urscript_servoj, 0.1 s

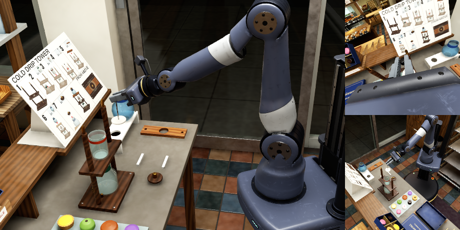R joints 36 14 108 20 -8 -19, 480 -327 359, 71 -57 -41, -63 -78 -1, 13. Torso joints 499. Base. Camera 583 888 1031, -19 -82 -53, -96 27 -7
servoj([0.6201, 0.2414, 1.8916, 0.3543, -0.1481, -0.3298])
rq_move(226)
set_torso([0.499])
set_base([0.000, 0.000, 0.0000])

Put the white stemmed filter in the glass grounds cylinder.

servoj([0.5668, 0.2530, 1.8667, 0.6934, -0.1620, -0.6424])
rq_move(254)
set_base([0.000, 0.000, 0.0001])
